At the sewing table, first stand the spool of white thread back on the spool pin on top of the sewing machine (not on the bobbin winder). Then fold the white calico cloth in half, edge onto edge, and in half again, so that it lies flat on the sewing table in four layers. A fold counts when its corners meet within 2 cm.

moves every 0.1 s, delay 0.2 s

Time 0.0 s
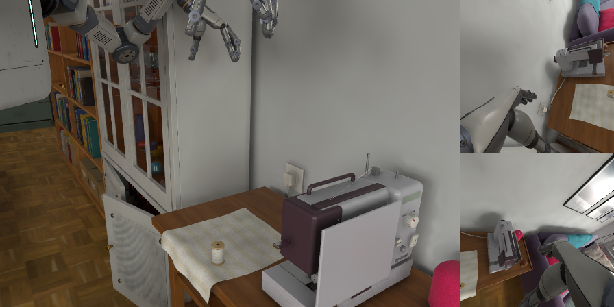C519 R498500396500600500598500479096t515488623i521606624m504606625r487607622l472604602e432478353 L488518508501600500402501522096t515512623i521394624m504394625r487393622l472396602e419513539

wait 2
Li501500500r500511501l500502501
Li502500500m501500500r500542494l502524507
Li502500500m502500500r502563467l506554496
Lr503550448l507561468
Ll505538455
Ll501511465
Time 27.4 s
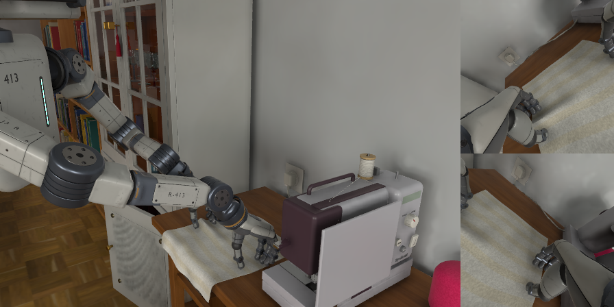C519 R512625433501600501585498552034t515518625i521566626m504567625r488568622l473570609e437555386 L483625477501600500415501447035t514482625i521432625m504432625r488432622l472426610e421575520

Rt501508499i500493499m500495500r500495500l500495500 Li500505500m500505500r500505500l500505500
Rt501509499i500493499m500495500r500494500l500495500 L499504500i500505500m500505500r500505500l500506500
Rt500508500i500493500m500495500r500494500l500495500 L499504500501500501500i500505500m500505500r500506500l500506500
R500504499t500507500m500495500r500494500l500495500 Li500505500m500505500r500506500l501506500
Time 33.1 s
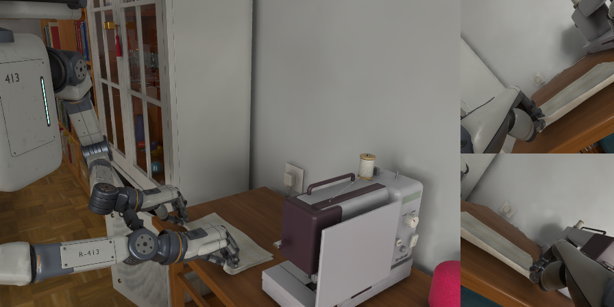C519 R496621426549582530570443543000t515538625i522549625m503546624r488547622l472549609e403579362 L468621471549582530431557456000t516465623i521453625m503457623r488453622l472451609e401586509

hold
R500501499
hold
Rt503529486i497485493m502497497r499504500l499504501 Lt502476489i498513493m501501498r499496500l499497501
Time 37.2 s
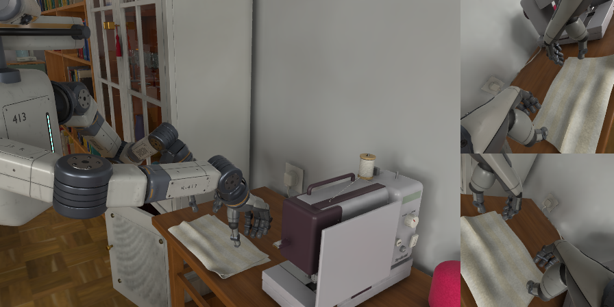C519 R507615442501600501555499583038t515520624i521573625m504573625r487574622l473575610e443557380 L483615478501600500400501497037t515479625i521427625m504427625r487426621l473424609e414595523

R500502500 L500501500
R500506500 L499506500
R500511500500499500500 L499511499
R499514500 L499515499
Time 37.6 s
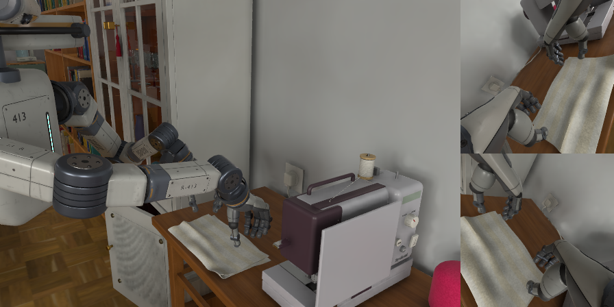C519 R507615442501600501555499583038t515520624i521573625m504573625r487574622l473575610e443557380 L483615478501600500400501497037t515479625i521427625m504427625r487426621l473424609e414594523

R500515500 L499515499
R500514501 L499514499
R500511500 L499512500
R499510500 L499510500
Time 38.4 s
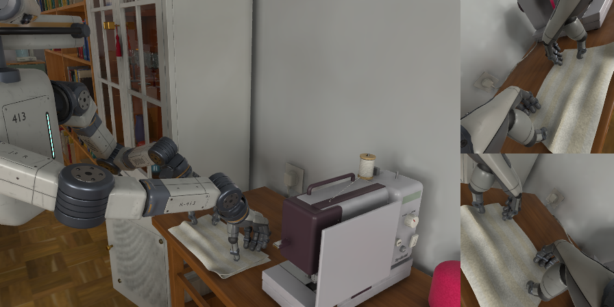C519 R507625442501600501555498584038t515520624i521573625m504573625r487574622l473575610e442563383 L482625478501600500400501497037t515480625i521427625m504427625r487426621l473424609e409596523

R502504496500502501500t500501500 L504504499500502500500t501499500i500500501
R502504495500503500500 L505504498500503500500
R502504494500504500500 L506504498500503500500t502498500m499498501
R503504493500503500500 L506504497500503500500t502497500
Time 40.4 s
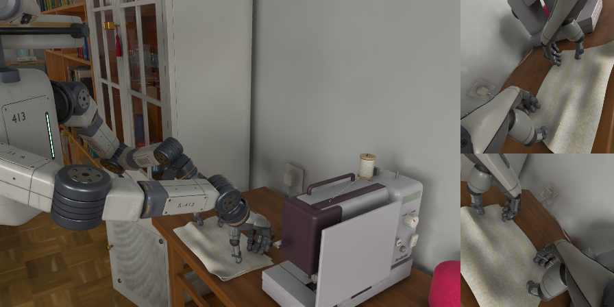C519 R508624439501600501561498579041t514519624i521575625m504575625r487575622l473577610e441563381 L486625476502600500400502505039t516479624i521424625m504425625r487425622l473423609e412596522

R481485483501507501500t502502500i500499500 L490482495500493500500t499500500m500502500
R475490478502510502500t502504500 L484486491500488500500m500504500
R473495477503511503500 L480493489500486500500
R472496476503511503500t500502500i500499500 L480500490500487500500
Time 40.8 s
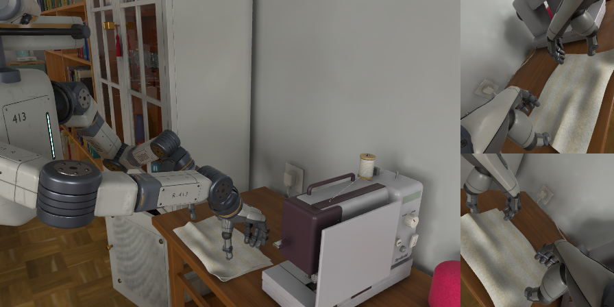C519 R503618435501600502566498575056t514510624i521582626m504580625r487581622l473583610e440556370 L483619475502600500400502499057t515489624i521419625m504416625r487419621l472417609e414596521

R475499479502510502500 L486507493500490500500m500501500
R481508484501508502500 L493513497
R488516491501505502500 L498515499
R494518496 L500514500
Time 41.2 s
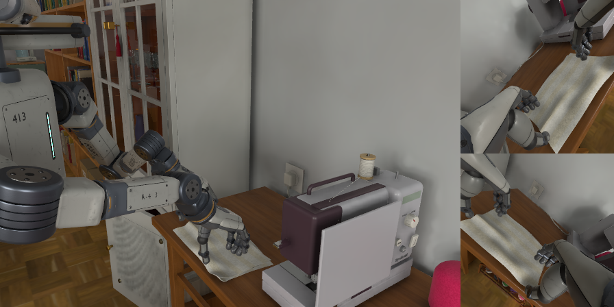C519 R492616425499600506577497563053t515513624i521581626m504580625r487581622l473583610e433553355 L476618471502600500402502481054t515488624i521419625m504419625r487419621l472417609e413600515

R497517498 L500512500
R498514499 L500510500
R498511499 L500508500
hold
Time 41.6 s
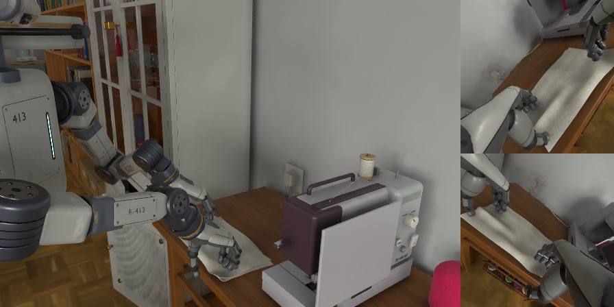C519 R488623423497600507580498560053t515513624i521580626m504580625r487581622l473583610e430557353 L475624471502600500402502480054t515488624i521419625m504419625r487419621l472417609e410601515

Rm500500501
Lt500499500
hold
L500504501t501506500i500493500m500492500r500493500l500493500
L501504501t501507500m500490500
L502504501t501508500i500495500m500490500
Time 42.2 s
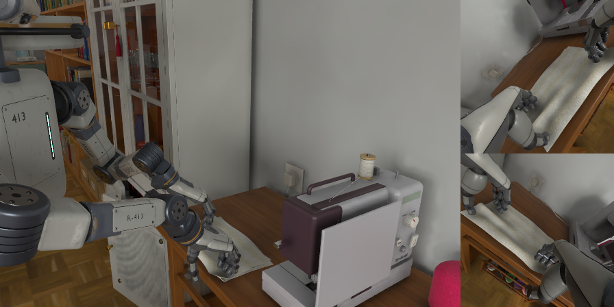C519 R488625423498600508580497560052t515513624i521580626m504580625r487581622l473583610e430558353 L475625471502600500402502480054t515488624i521419625m504419625r487419621l472417609e409601515

Rm500501501 L502504501t500508500m499493500
L502504501t500507500
L502504501t500507500
Lm500499501
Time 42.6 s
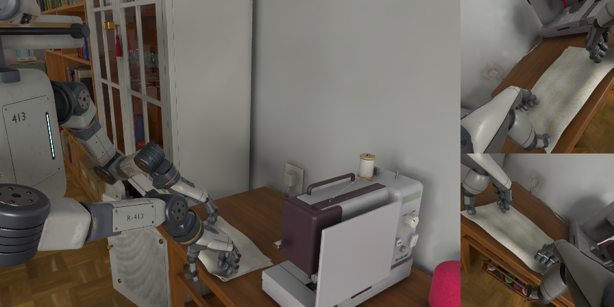C519 R488625423498600508580497560052t515513624i521580626m504580625r487581622l473583610e430558353 L476625471502600500402502480065t515492624i521413625m504410625r487412622l472410609e409601515

L500504500
Lt500503500m500498500r500501500l500501500
Rm500501502 Lt500495500i500503500m501500500r500505500l500505500
Lt500490500i500505500m501502500
hold
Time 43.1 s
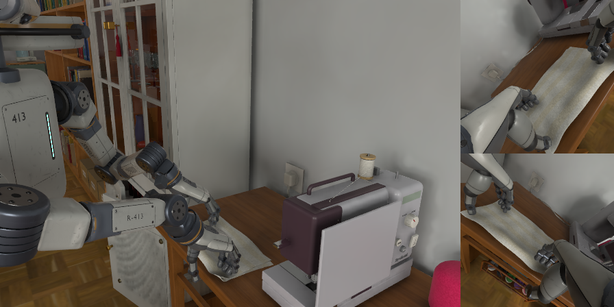C519 R488625423498600508580497560052t515513624i521580626m504580625r487581622l473583610e430558353 L477625471502600500402502480069t515496624i521413625m503410625r487412621l472410609e410601515

Li500503500m500503500r500502500l500502500
Lt501495500m500503500r500503500l500503500
Rm500502500 Lm500503500r500503500
Lt501497500i500501500m500503500r500503500l500502500
hold
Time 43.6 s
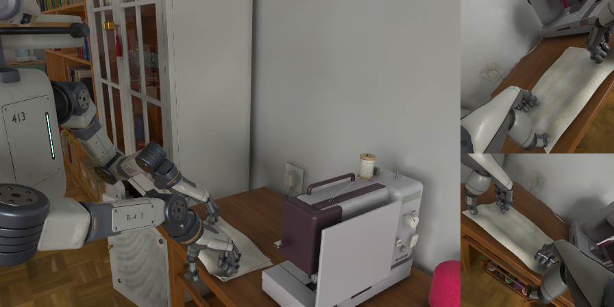C519 R488625423499600508580497560052t515513624i521580626m504580626r487581622l473583610e430558353 L477625471502600500402502480061t514490624i521418625m504411625r487417622l472416609e410601515

Lt501498500l500501500
R499502499t500494500i500506500m500509501r500507500l500506500 L500503501r500501500l500501500
R497495498m500510501 L500497500l500501500
R494488496m500510501 L500490500r500501500
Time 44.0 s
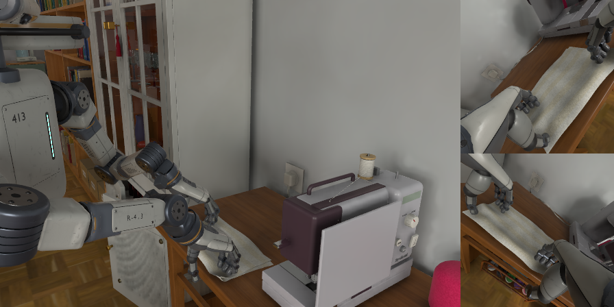C519 R488625422498600508580497560053t515513624i521581626m504580625r487581622l473583610e430558353 L477625471502600500402502480059t514490624i521419625m504414625r487421622l472419609e410601515

R492488493m500504500e496488491 L502484500500501500500m500501500r500501500l500501500
R490494491m500498499e494491490 L505482499500503500500t500505500i500494500m500498500r500491500l501493501
R491504494m500496499e494500493 L511485499500506500500
R495511497 L516488498500509500500t500505500r500492500
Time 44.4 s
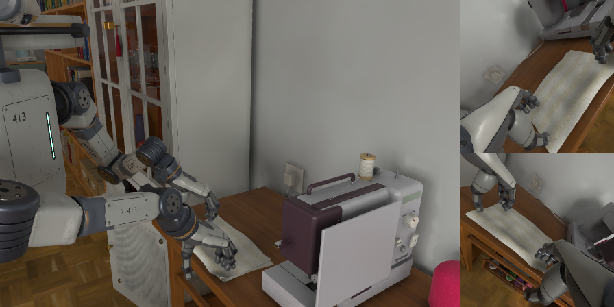C519 R486621421498600507580498560066t515508624i521586626m504591626r487587622l473588609e429556350 L477621471502600500402502480057t515488624i521419625m504415625r487422622l472419609e412601515

R498512499 L520491498500511500500l500497499
R500510499 L522493497500512500500
R500506500 L523494498500512500500e516490505
R499501500 L522495497500513500500
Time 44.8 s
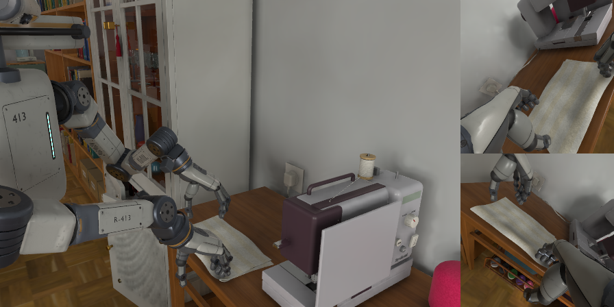C519 R483625419497600507580498560065t515507624i521586626m504587625r487587622l473588609e427557348 L485615470501600500400501495066t515494624i521413625m504413625r487412622l473412609e419598515

R499492500499499501500 L521495496499514500500
R500483502499496500500m500501501 L519496496499515499500
R500479509500486499500 L515497495500516499500
R500481516500477498500 L512498494500517500500
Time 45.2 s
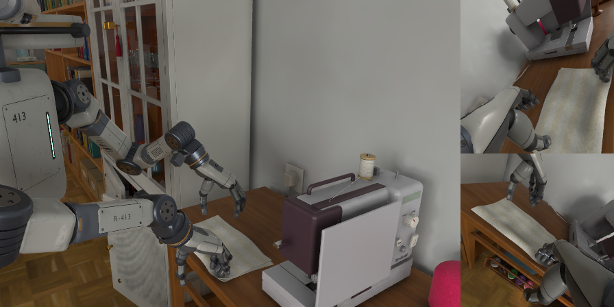C519 R483623419497600507579498561065t515507624i521586626m504587625r487587622l473588609e427556348 L494613468501600500401501516066t515494624i521413625m504413625r487412622l473412609e426594516

R500488519500472497500 L510499494500517500500
R499494520500471497500 L509500494499517499500
R499497520499470498500 L507500494499517500500
R499498520499469498500 L506500494500517500500
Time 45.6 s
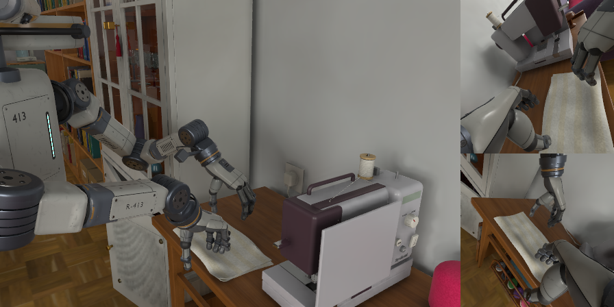C519 R483616426499600506554496584065t515507624i521586626m504587626r487587622l473588609e430552351 L499612466501600500409501540066t515494624i521413625m504413625r487412622l473412609e430591517

R500497520500470497500 L506500494500517500500
R499497520500470497500 L505501493499517500500
R499498520500470497500 L504501493499517500500
R500498520500470497500 L504500493500517499500
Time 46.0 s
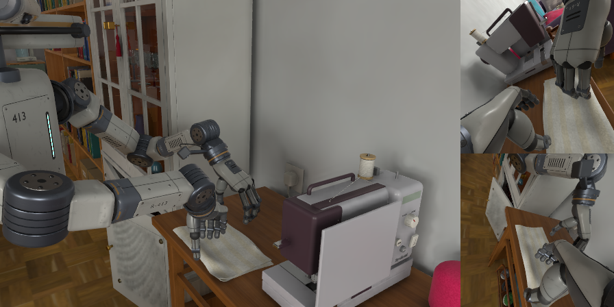C519 R483614434500600504512496599065t515507624i521586626m504587626r487587622l473588609e436557361 L502612463501600500422501563066t515494624i521413625m504413625r487412622l473412609e434588518

R500498519500471497500 L504500493500517500500
R499498517499473497500 L503501494500515500500
R499498514499478497500 L503501495500513500500
R500498510500485498500 L502501496499510500500
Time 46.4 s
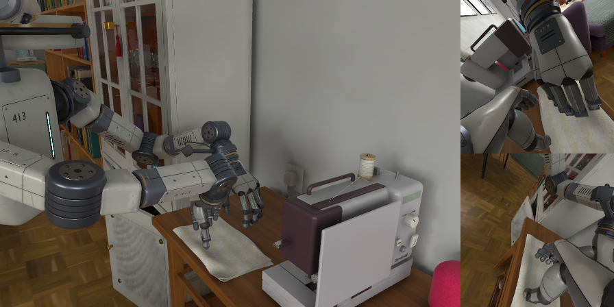C519 R483614443502600504467497594065t515507624i521586626m504587626r487587622l473588609e441559376 L504612460501600499441501580066t515494624i521413625m504413625r487412622l473412609e438586516

R501499505500493499500
L500500500500501500500
L500500500
R500500499500500500500
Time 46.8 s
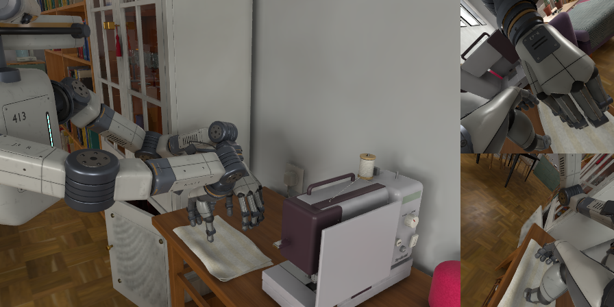C519 R483613447504600504450498587065t515507624i521586626m504587626r487587622l473588609e443558387 L504613458501600499450502587066t515494624i521413625m504413625r487412622l473412609e440585514

hold
R500500500
R500503501
R499512501499499500500
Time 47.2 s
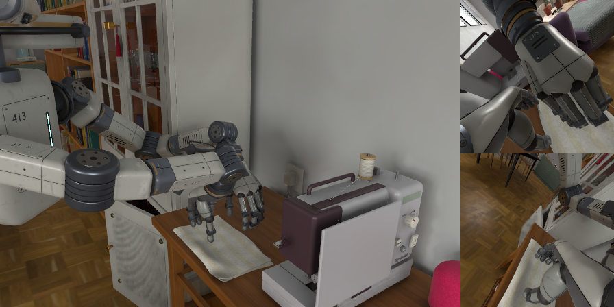C519 R483613446504600504450498587065t515507624i521586626m504587626r487587622l473588609e443558387 L504613458501600499450501587066t515494624i521413625m504413625r487412622l473412609e440585514

R498521501
R499523501500499501500e498507510
R500520501
R500516501
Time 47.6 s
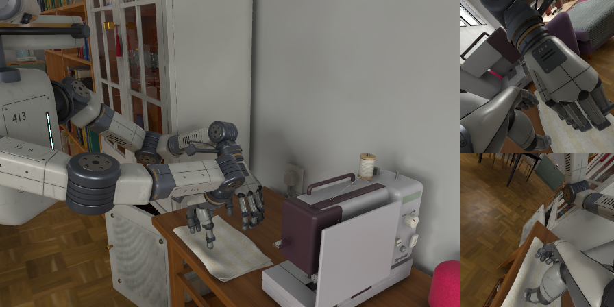C519 R482619447503600504449499586065t515507624i521586626m504587626r487587622l473588609e443560389 L504613458501600499450501587066t515494624i521413625m504413625r487412622l473412609e440585514

R499513500
R500507500
hold
hold
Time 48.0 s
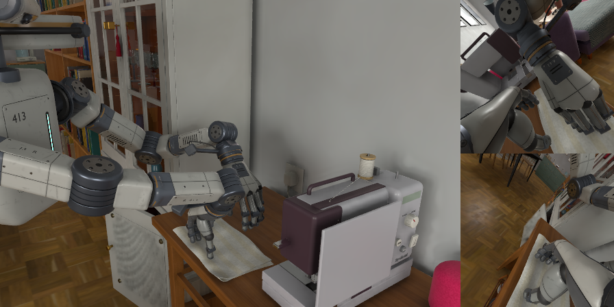C519 R482625447503600504449498586065t515507624i521586626m504587626r487587622l473588609e442563393 L504613458501600499450501587066t515494624i521413625m504413625r487412622l473412609e440585514

Rt500502500i500499500m500499500r500499500l500501500
R500505499t500506500i500495500m500495500r500495500l500498500
hold
Ri500495500m500495500r500495500l500497500
Rt499506500i500495500m500495500r500495500l500496500
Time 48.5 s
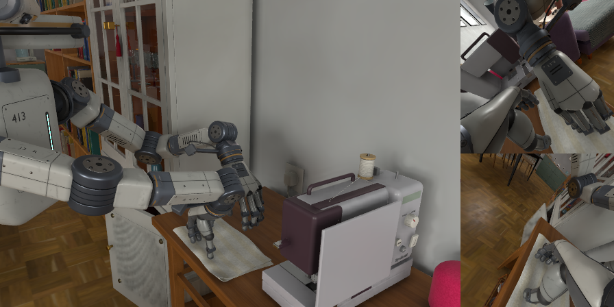C519 R482625447503600503449499586064t516507624i521585626m504586626r487586622l473588610e442563393 L504613458501600499450501587066t515494624i521413625m504413625r487412622l473412609e440585514

Ri500495500m500495500r500495500
Rt499501500i500495500m500495500r500495500l500497500
Ri500495500m500494500r500494500l500497500
Ri500495500m500494500r500494500
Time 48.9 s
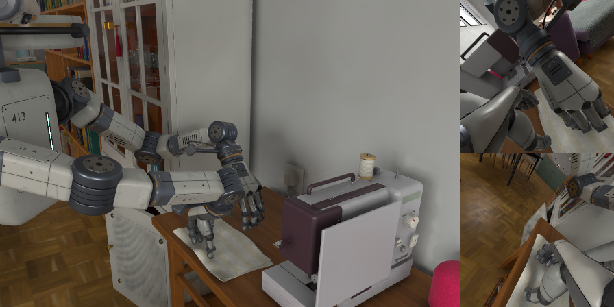C519 R483625447503600504449499586057t515508624i521580626m504580626r487579622l473583610e442563393 L504613458501600499450501587066t515494624i521413625m504413625r487412622l473412609e440585514

Ri500495500m500494500r500494500l500497500
Ri500494500m500494500r500494500l500497500
Ri500494500m500494500r500494500
Ri500494500m500494500r500494500l500497500
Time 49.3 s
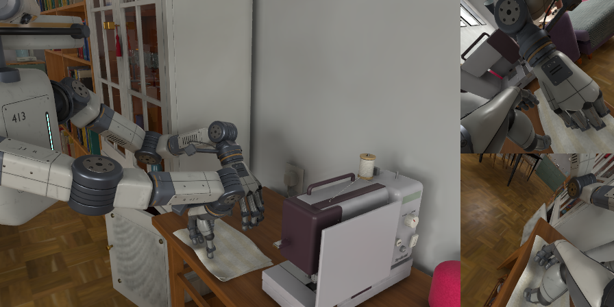C519 R482625448503600504449498586053t515507624i521575626m504574626r487572622l473579610e442563393 L504613458501600499450501587066t515494624i521413625m504413625r487412622l473412609e440585514

Ri500494500m500494500r500494500
Ri500494499m500494499r500494500l500497500
Ri500493499m500494499r500494500l500497500
Ri500494500m500494500r500494499l500496500
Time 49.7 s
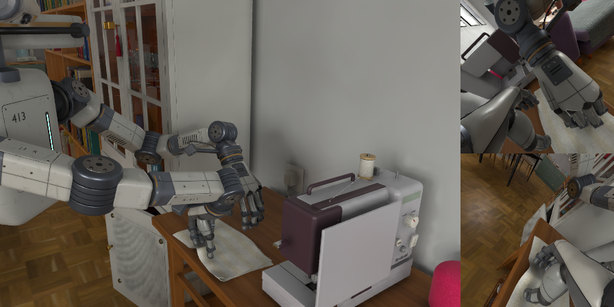C519 R482625448503600504449498586048t515507624i521570626m504569626r487565622l473576610e442563393 L504613458501600499450501587066t515494624i521413625m504413625r487412622l473412609e440585514

Rm500495500r500494499
Ri500496500m500495500r500494500l500496500
Ri500495500m500495500r500495500l500495500
R500504497i500495500m500495500r500495500l500495500
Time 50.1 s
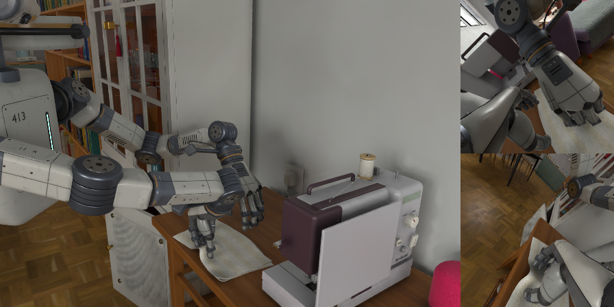C519 R482625448503600504449498586041t515507624i521563625m504562625r487558622l472572610e442563393 L504613458501600499450501587066t515494624i521413625m504413625r487412622l473412609e440585514

Ri500495500m500495500r500494500l500494499
R500504498499500500500i500495500m500495500r500495500l500494499
Ri500495500m500495500l501494500
Ri500494500m500495500l501495500
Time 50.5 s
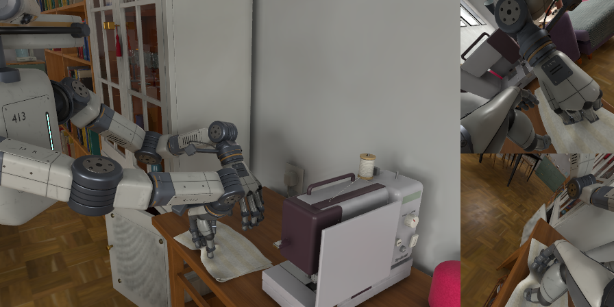C519 R482625448503600504449498586036t515507624i521558626m504557625r487551622l472566610e442563393 L504613458501600499450501587066t515494624i521413625m504413625r487412622l473412609e440585514

R500503497i500494500m500495500l501495500
Ri500494498m500494499l500495500
Rt501516500m500498499l500490500
R500501498t502530496i499490496m500496497
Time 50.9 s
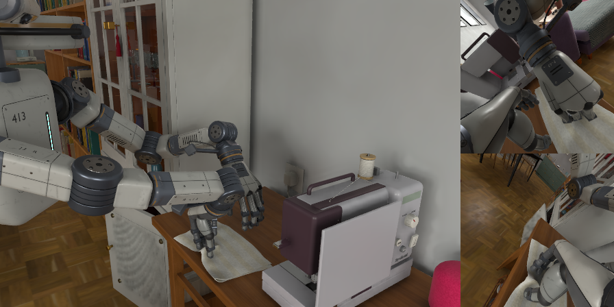C519 R482625448503600504448498586030t515508624i521552626m504552626r487547621l472559609e442563393 L504613458501600499450501587066t515494624i521413625m504413625r487412622l473412609e440585514

R500496499t504542490i498484493m501493496
R500491500t504537488i498483492m501490496
R500488499t504529489m501491497
R500488499t504530488
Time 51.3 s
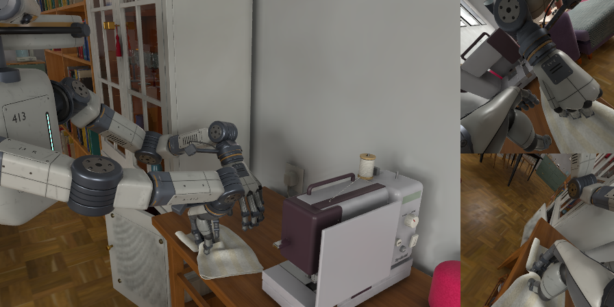C519 R482624447503600503449499586002t515528623i521544623m504546623r487547622l472549609e442562392 L504613458501600499450501587066t515494624i521413625m504413625r487412622l473412609e440585514

R500493500t504531488
hold
Rt504531487i498483491m502493496
R500500500t504531487
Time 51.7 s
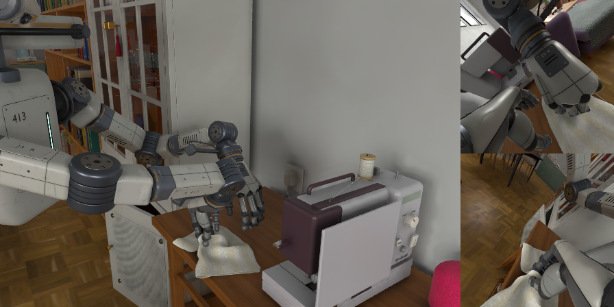C519 R482620447503600503449499586000t515530623i520545624m503544624r487547622l472549609e443561390 L504613458501600499450501587066t515494624i521413625m504413625r487412622l473412609e440585514

L500501500t500494500i500505500m500505500r500505500l499502500
R500500500501500499500 L498507497l499502500
R500500500502500498500m501492495 L495514495500499500500t500494500i500505500m500505500r500505500
R499500499502500497500t504531487 L494518494i500502500m500501500r500504500l500501499
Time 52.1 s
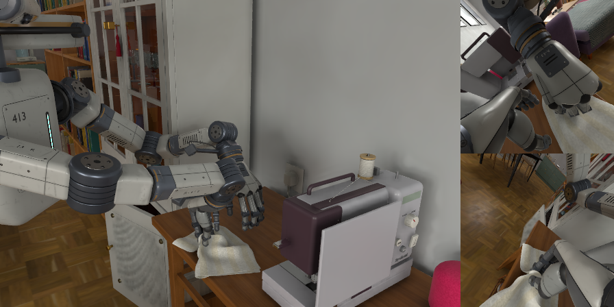C519 R482620447503600503449499586000t515530623i521545624m504545625r487547622l472549609e443561391 L504613458501600499450501587064t515493624i521414625m504414625r487413622l473413610e440585514

R499500500502500497500 L495519494500499500500t500489499i500506500m500503500l500500498
R500500500 L496517496t500497500i500502500m500501500
R500500499501500498500 L498515499t500491500i500506500m500504500l499499498
L500512500t500505500i500498500m500501500
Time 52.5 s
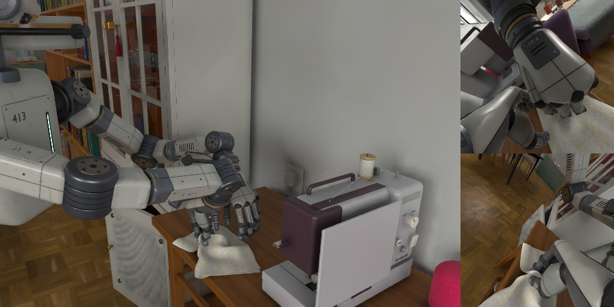C519 R482620447507600506448498586000t515531623i521546624m504545625r487547622l472549609e443561387 L502620456501600499449501586051t515485624i521420625m504418625r487419622l473418611e437588513

L500510499t500505500
L500506500m500499500
L499505501
Lt500505501i500498500m500498501
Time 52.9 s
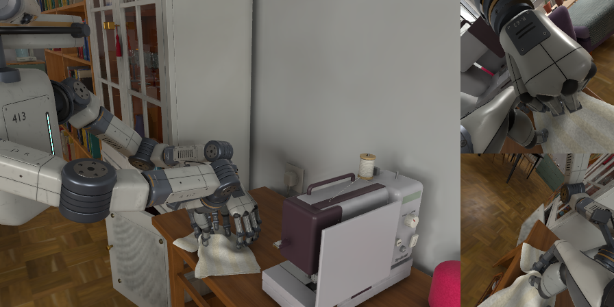C519 R482620447509599507449498586000t515531623i521546624m504545625r487547622l472549609e442562385 L502625456501600499449501586046t515482624i521422625m504421625r487419622l472417609e436590513

hold
Lt500506501i500497500
hold
Lt500498500i500504500m500504500r500505500l500505500
L500505502t500496500m500505500
L501505503i500505500m500505500r500505500l500505500
Lt500496500i500505500m500505500r500505500l500505500
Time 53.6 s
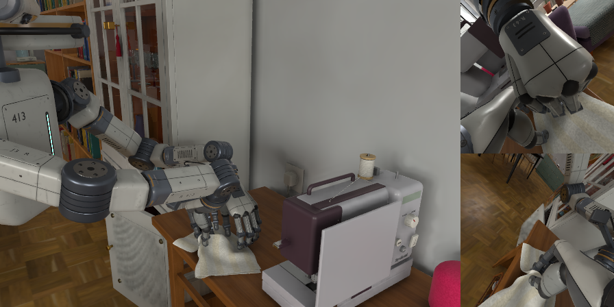C519 R482620447509599507448498586000t515531623i521546624m504545625r487547622l472549609e442562385 L502625455501600499449502586049t515484624i521420625m504421625r487421622l472419609e436590513

L502505502i500505500m500505500r500505500l500505500
L502505502t499496500i500505500m500505500r500505500l500505500
L501505502t499501500i500505500m500505500r500505500l500505500
L501505503i500505500m500505500r500505500l500505500
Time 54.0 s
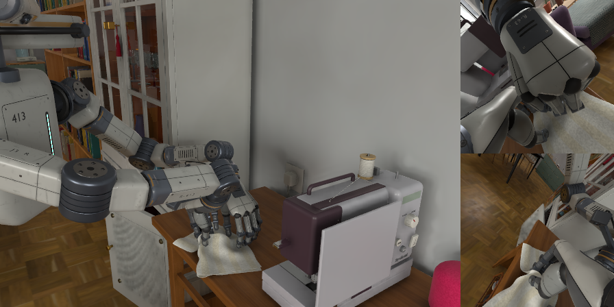C519 R482620447509599507448498586000t515531623i521546624m504545625r487547622l472549609e442562385 L503625456501600499449501586040t516482624i521426625m504428625r487428622l472426609e437589513

Li500505500m500505500r500505500l500505500
L501505503i500506500m500505500r500505500l500505500
L501505503i500506500m500505500r500505500l500505500
L501505503i500506500m500505500r500505500l500505500
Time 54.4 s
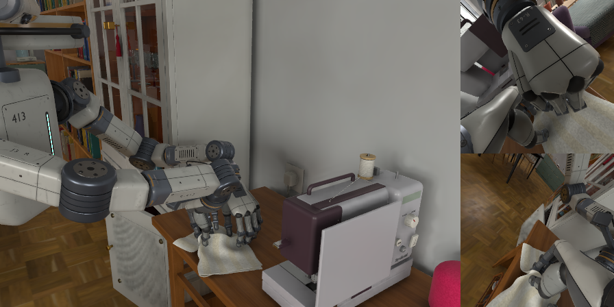C519 R482620447509599507448498586000t515531623i521546624m504545625r487547622l472549609e442562385 L503625456501600499449502586036t516482624i521430626m504433625r488433622l472431609e437589512

L501505503i500507500m500505500r500505500l501505500
L501505503i500507499m500505500r500506500l501505500
L501505503i500508499m500505500r500506500l500505500
L501504503i500508499m500505500r500506500l500505500
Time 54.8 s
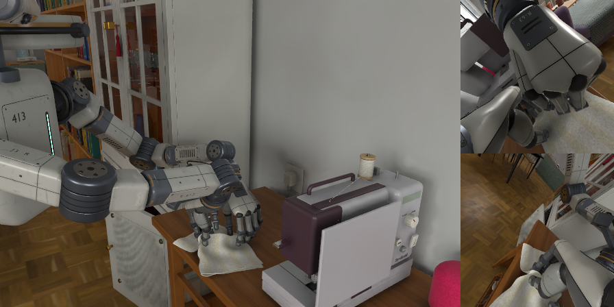C519 R482619447509599507448498586000t515531623i521546624m504545625r487547622l472549609e442562385 L504625456501600498449502586031t516483624i521435626m504439625r487440622l472438609e437589512

L501504503m500505500r500506500l500505500
L501504503i500506500m500505500r500506500l500505500
L501503503i499506500m500505500r500506500l500505500
Li499507499m500505500l500505500
